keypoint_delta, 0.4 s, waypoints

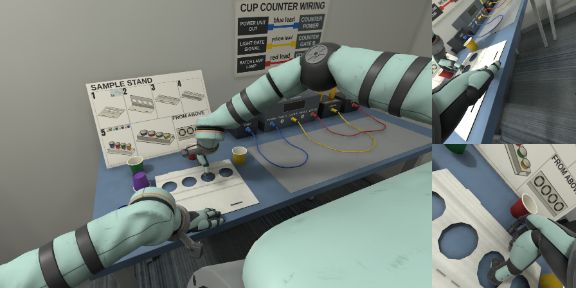R -60 441 563, 5 99 -13, -33 14 93, 33, tips 12 8 92, 12 72 92, 5 36 62. L -49 448 303, 9 99 -9, -40 -4 -91, 25, tips 47 -87 62, 22 -120 81, 4 -129 85. Base. Camera 444, -2 51 86, 100 4 0

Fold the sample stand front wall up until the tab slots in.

R501501496498501505501499496t500500501i500499501m500500500 L501505503503500505491500477t500500500i500500500m499511511
